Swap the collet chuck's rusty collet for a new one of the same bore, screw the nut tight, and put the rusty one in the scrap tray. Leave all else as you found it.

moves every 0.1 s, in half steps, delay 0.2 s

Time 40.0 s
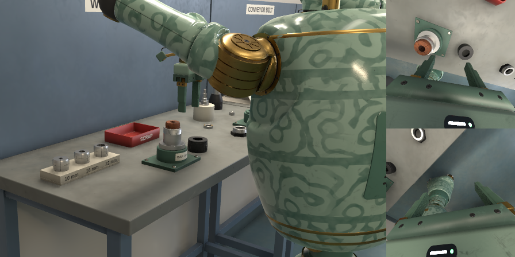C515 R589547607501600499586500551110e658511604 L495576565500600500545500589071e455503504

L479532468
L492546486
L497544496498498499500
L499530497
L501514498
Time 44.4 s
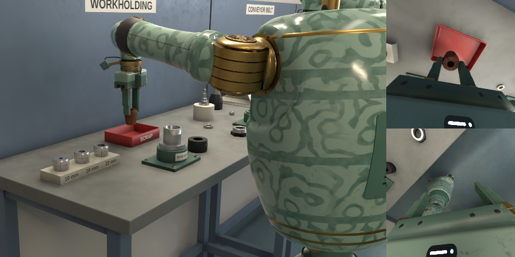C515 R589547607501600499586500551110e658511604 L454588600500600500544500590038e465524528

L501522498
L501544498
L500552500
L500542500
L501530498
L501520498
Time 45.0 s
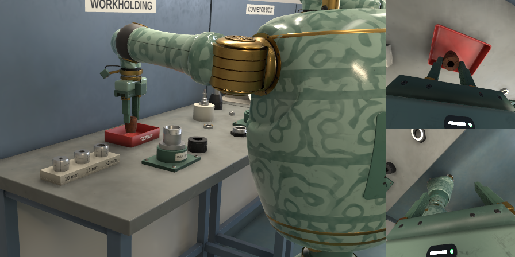C515 R589547607501600499586500551110e658511604 L454597600500600500545500590038e466530529

L501508498
L501502498
hold
hold
hold
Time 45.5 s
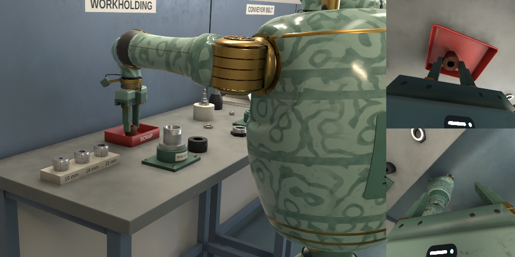C515 R589547607501600499586500551110e658511604 L454602599500600500545500589038e466531529

L500502500
L500504500
hold
hold
L501506498500500500511
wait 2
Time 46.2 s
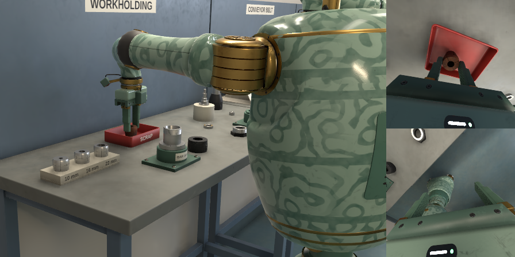C515 R589547607501600499586500551110e658511604 L454602600500600500544500590038e466532530

hold
L500494500
L500476500
L501454498
L499438490e489458487
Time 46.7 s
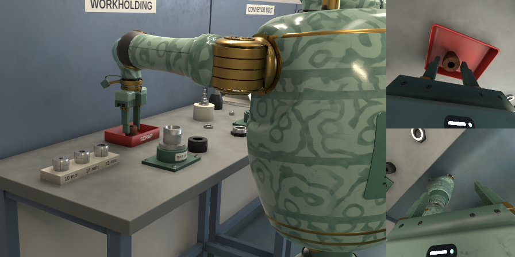C515 R589547607501600499586500551110e658511604 L454602599500600500545500590049e466531530

L494434478500502500506e481454476
L485454453e463462452
L478478428e449472432
L470496410
L468500402
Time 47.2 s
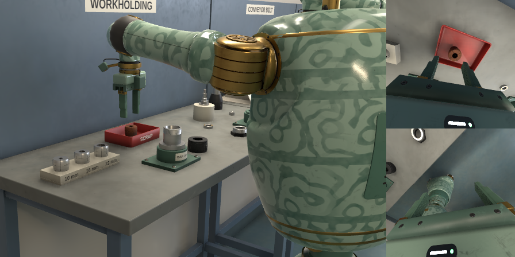C515 R589547607501600499586500551110e658511604 L452588591500600500545500589055e458521519

L468502397
L468502397
L468502397
L468502397
L468502397
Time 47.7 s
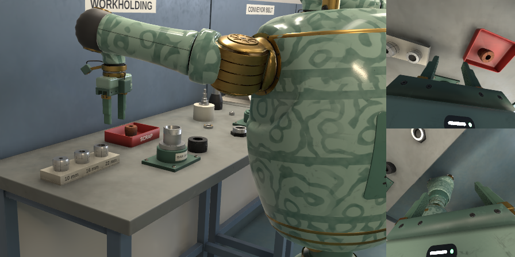C515 R589547607501600499586500551110e658511604 L444589567500600501545499589055e446519493

L468502397
L467504399
L468504402
L474502419
L481502439
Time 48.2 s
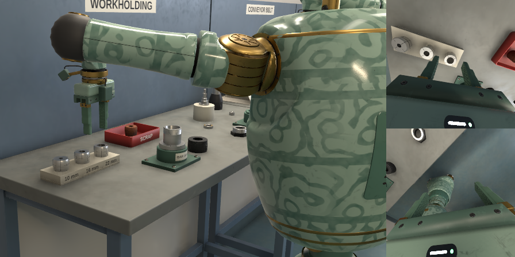C515 R589547607501600499586500551110e658511604 L436589541500600501545499589055e444523467

L491502467
L497500489
hold
hold
L499518497
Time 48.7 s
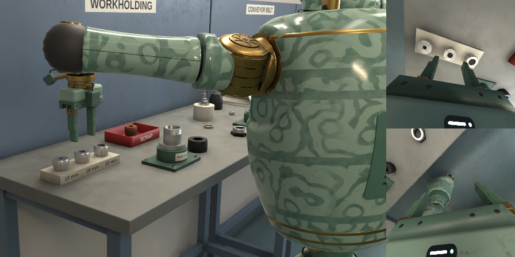C515 R589547607501600499586500551110e658511604 L433589531500600500545500589055e444525460

L499536497
L499542497
L500538500
L500532500
L500522500
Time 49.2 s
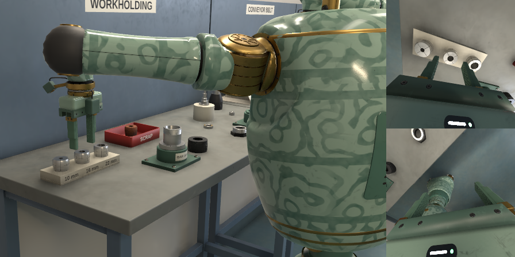C515 R589547607501600499586500551110e658511604 L432596530501600500545500589055e444527461

L501512498
hold
hold
L500498500502498501460
L500498500500498500460
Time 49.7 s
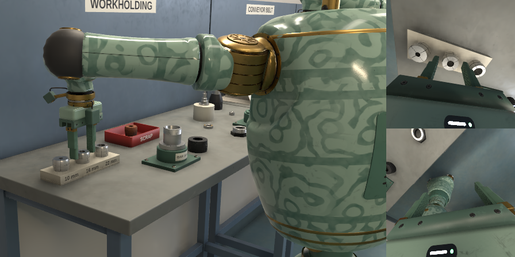C515 R589547607501600499586500551110e658511604 L433601530500600500545500589055e444528461

L501498498500500500461
hold
hold
hold
L500480500e500488500
